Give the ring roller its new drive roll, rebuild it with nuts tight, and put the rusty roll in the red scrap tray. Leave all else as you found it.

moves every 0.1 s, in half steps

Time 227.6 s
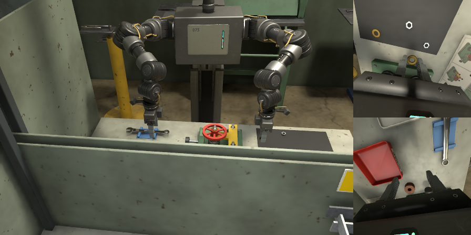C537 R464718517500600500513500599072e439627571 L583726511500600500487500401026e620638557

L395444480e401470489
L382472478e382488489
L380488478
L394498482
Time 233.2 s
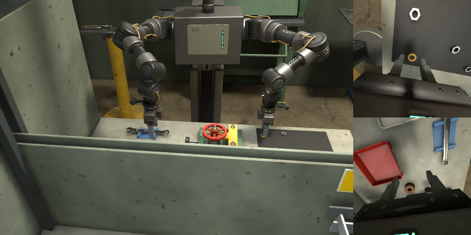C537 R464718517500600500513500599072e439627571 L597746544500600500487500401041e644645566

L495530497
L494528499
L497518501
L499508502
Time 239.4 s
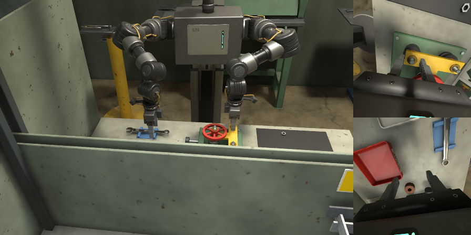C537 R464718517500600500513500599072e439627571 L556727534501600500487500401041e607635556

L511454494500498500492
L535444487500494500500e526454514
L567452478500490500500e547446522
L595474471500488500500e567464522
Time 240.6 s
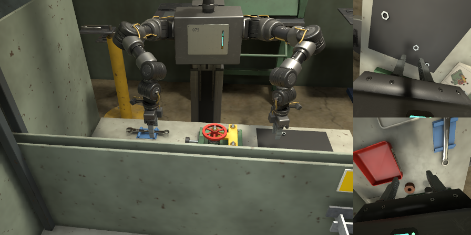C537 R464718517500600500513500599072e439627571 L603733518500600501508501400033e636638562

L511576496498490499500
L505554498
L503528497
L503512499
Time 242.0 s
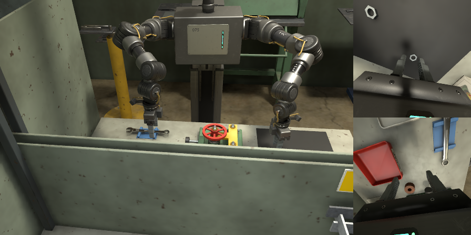C537 R464718518500600500513500599072e439627571 L605746516500600500513500401033e635647561

L499522493
L500520496
L501514498
L502510501
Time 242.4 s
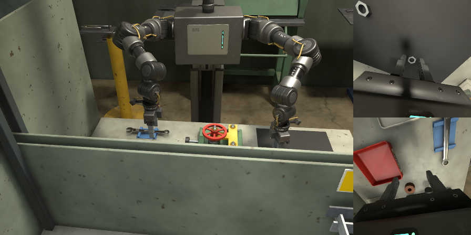C537 R464718517500600500513500599072e439627571 L605750515500600500513500401033e634650560

L502506501
L500506500
L500504500
hold
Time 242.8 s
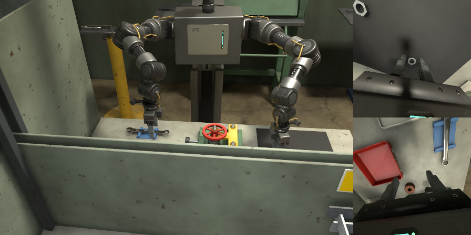C537 R464718517500600500513500599072e439627571 L605751515500600500513500401033e634650560

L500498500500500500467
hold
L500500500
hold
hold
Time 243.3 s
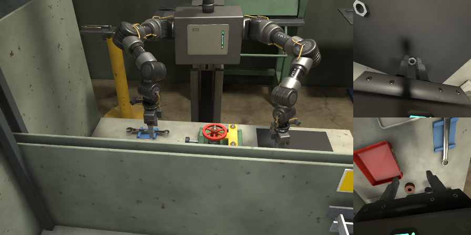C537 R464718517500600500513500599072e439627571 L605751515500600500513500401018e634650560

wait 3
L500494500
L502486501
L501470503500496500500
L500454504500488500500e506466505
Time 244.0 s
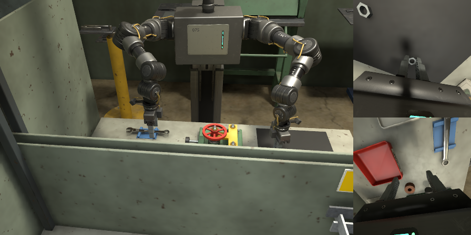C537 R464718517500600500513500599072e439627571 L605748516500600500514500401018e635649561

L492430503500476500500
L480410504500466500500
L457396502500460500500
L436394501501458498500
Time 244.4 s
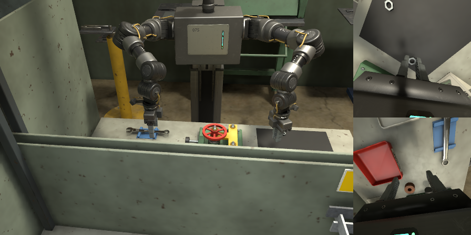C537 R464718517500600500513500599072e439627571 L601731516500600499535500406018e635639562

L414406500501456498500e438434491
L398424501500454500500e424444487
L384450503502452501500e412458486
L374468505502450501500e401472485
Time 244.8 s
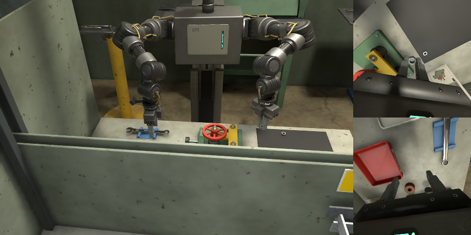C537 R464718518500600500513500599072e439627571 L581715516500600500564500423018e621628560

L371488506500452500500e395490484
L370498506500452500500e391498489
L372502505500454500500e391506493
L377498505499456502500e391510498
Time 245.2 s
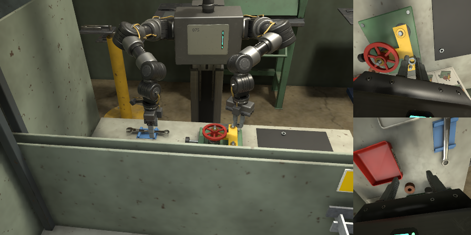C537 R464718517500600500513500599072e439627571 L555714517501600501586500448018e598626557

L387496505499458502500
L405496505500462500500
L432496504500472500500e431500512
L455496501500482500500
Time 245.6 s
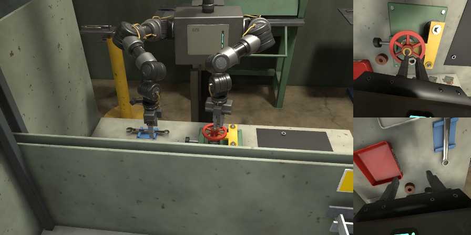C537 R464718517500600500513500599072e439627571 L535713518501600501596500473018e579629559

L480496500
L496500500497498501500
hold
hold
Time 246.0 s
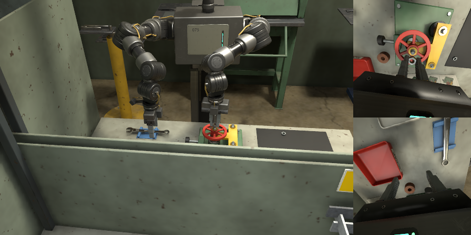C537 R464718517500600500513500599072e439627571 L532713518500600500597500476018e577628559

hold
hold
L503506512
L507512523502500501500
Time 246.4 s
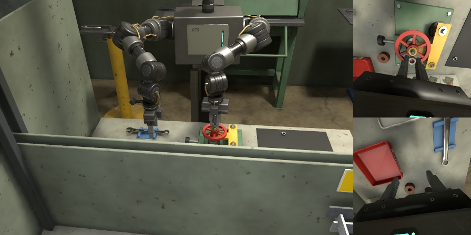C537 R464718517500600500513500599072e439627571 L532713519500600500597500476018e578628559

L507514519
L503510508
L497508501
L496506498
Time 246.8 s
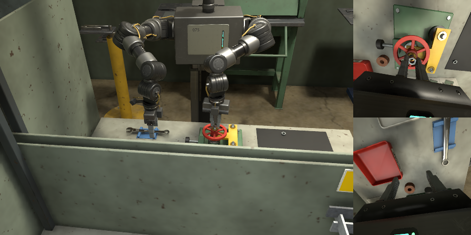C537 R464718517500600500513500599072e439627571 L533716521500600500597500476018e580630558

L498506499
L499508502
L499510502
L500510500
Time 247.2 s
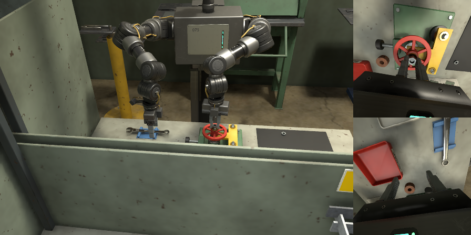C537 R464718517500600500513500599072e439627571 L533717521500600500597500476018e580631558

hold
hold
hold
hold
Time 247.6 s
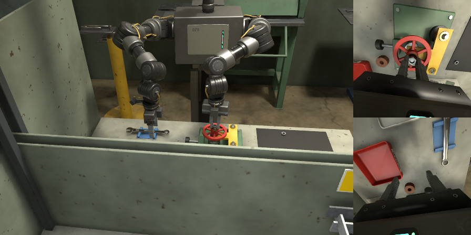C537 R464718518500600500513500599072e439627571 L533717521500600500597500476018e580631558

L498504499500546500500
L498504499500592500500e494478508
L500504500500616500500
L500504500500618500500
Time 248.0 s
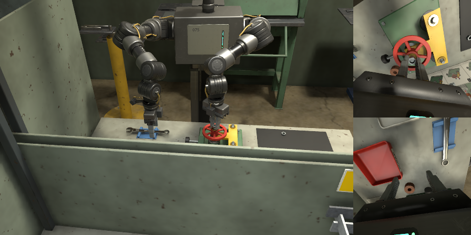C537 R464718518500600500513500599072e439627571 L533717521500600500565500424018e578627559

L500502500500618500500
L502502501500618500500
L502502501500620500500e498492504
L502502501500618500500e500500500
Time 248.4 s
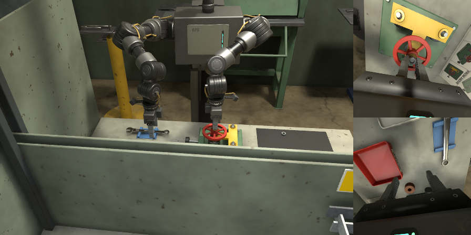C537 R464718517500600500513500599072e439627571 L533717521500600500487500401018e577624561

L500500500500618500500e500500500
L500500500500616500500e497498501
L500500500500616500500e500500500
L500500500500616500500e500500500
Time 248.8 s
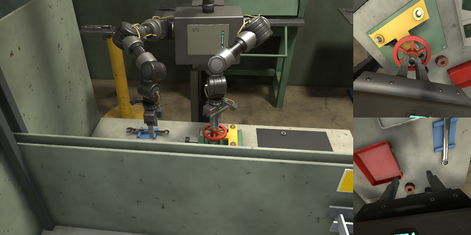C537 R464718517500600500513500599072e439627571 L533717521500600500418500442018e577624561

L500500500500618500500e501502498
L500500500500616500500e500500500
L500500500502618501500e500500500
L500500500500616500500e500500500
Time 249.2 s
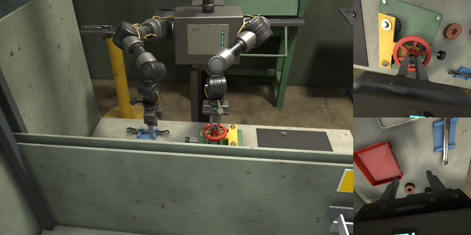C537 R464718517500600500513500599072e439627571 L533718521500600500402500521018e577624561

L502500501500616500500e500500500
L502500501500618500500e502498501
L500500500500618500500e500500500
L500500500500618500500e500500500
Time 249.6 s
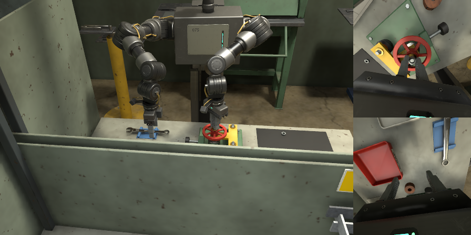C537 R464718517500600500513500599072e439627571 L533718521500600500450500586018e577624561

L500500500500618500500e500502500
L499502502500618500500e498502499
L501502503502618501500e500500500
L502502501502618501500e497498501
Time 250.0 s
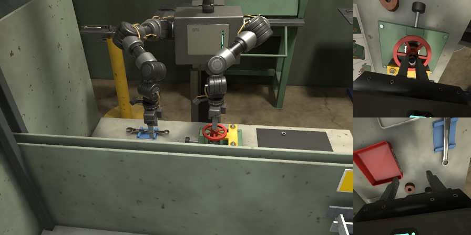C537 R464718517500600500513500599072e439627571 L533718521500600500530500595018e577623561

L502502501500618500500e500500500
L501502503500610500514
L501500503500570500513
L501500503501530498500
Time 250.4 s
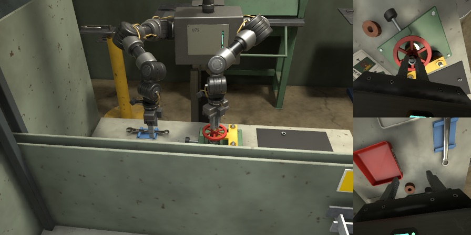C537 R464718517500600500513500599072e439627571 L533718521500600500581500559018e577622561

hold
hold
hold
hold
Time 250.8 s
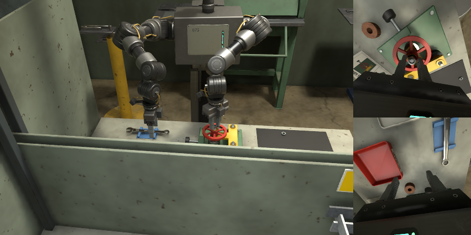C537 R464718517500600500513500599072e439627571 L533718522500600500581500558031e576622562

L500500500
L501500498500496500500
L500500500500482500500
L502498501500462500500
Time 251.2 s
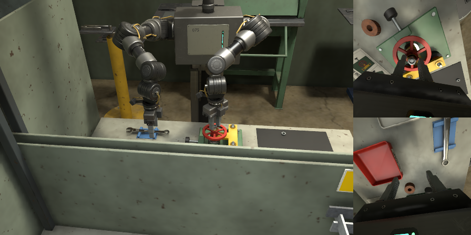C537 R464718517500600500513500599072e439627571 L533718522501600500576499565031e576622561

L502500501500426500500
L500500500500394500500
L500502500500376500500
L498500499498374499500
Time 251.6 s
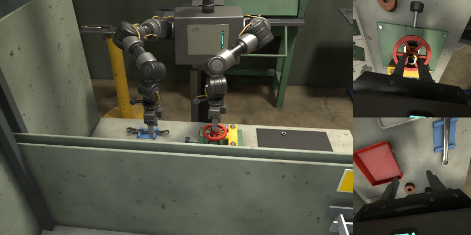C537 R464718517500600500513500599072e439627571 L533718522500600501512499599031e578627559

L500500500498374499500
L500500500500372500500e508522493
L502500501500374500500e504512495
L500500500500374500500e501506498
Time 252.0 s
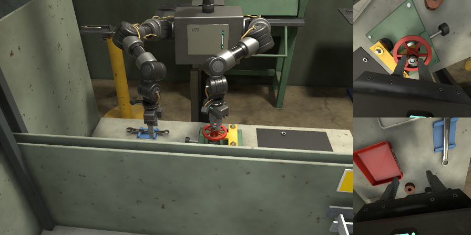C537 R464718517500600500513500599072e439627571 L533718521500600500430500571031e580631558

L499500502500374500500e500500500
L499500502500376500500e497496501
L500498500500374500500e500498500
L500498500500374500500e496498500
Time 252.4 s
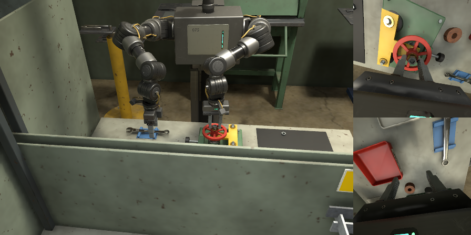C537 R464718517500600500513500599072e439627571 L533718521500600500400500491031e580631558

L500500500500374500500e500500500
L499498502500374500500e498500499
L500500500500376500500e498502499
L500500500501376498500e495498502
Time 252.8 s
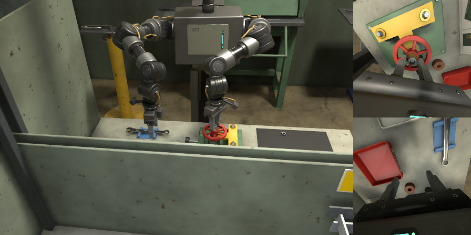C537 R464718517500600500513500599072e439627571 L533718521500600500445500416031e580631558

L500500500501374498500e497502501
L500498500500374500500e500500500
L502500501500374500500e503502499
L502498501500376500500e500498500
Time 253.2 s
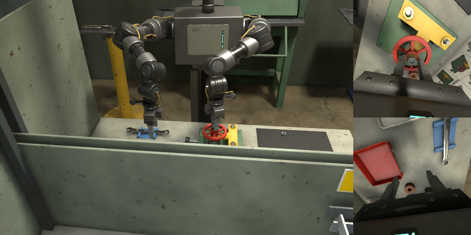C537 R464718517500600500513500599072e439627571 L533718521500600500530500405031e580631558

L500498500500380500500e500498500
L500498500500386500500e498500499
L499500502500408500500e498500499
L499500502500432500469
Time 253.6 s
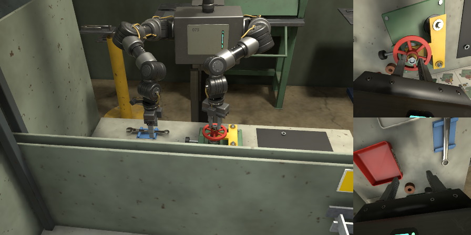C537 R464718517500600500513500599072e439627571 L533718521500600500586500449031e580631558

L500500500500462500500
L500500500500486500500
L500500500
hold
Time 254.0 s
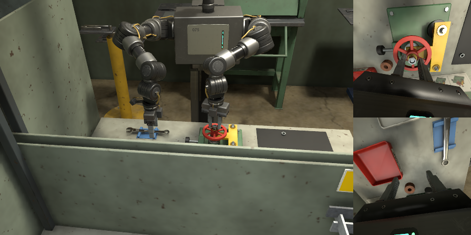C537 R464718517500600500513500599072e439627571 L533718521500600500591500459031e580632558

hold
hold
hold
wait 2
L500500500500548500500
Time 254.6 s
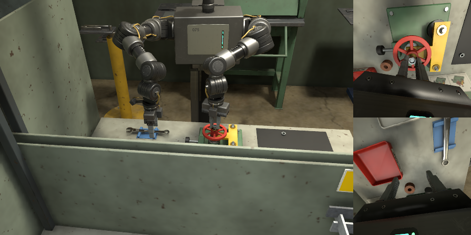C537 R464718517500600500513500599072e439627571 L533718521500600500591500459018e580632558

L500500500500596500500
L499500502500622500500e490470511
L499500502500622500500
L499500502500622500500
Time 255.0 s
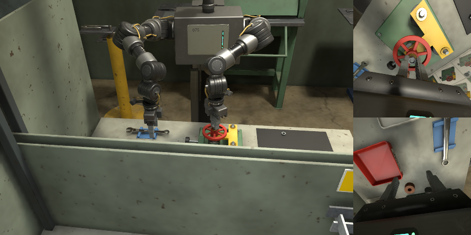C537 R464718517500600500513500599072e439628571 L533718521500600500538500408018e578627559

L499500502500622500500
L499500502500622500500e496488505
L499500502500624500500e499496502
L499500502502624501500e500498500
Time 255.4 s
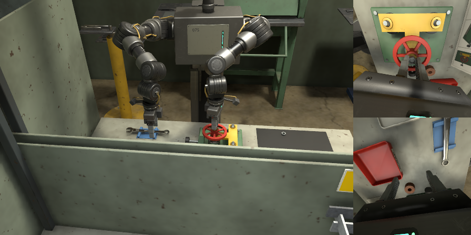C537 R464718517500600500513500599072e439627571 L533718521500600500454500411018e577624561

L499500502500622500500e499496502
L500498500500622500500e500500500
L500498500500622500500e501504498
L500498500500624500500e503502499
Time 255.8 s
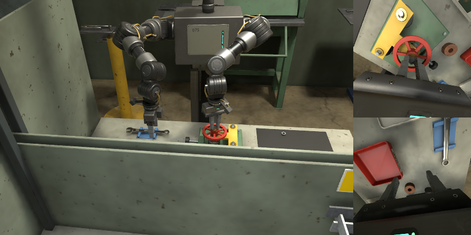C537 R464718517500600500513500599072e439627571 L533718521500600500402500478018e577624561

L499498502500622500500e499496502
L499498502500622500500e499496502
L501498503500622500500e500498500
L502498501502622501500e503502499
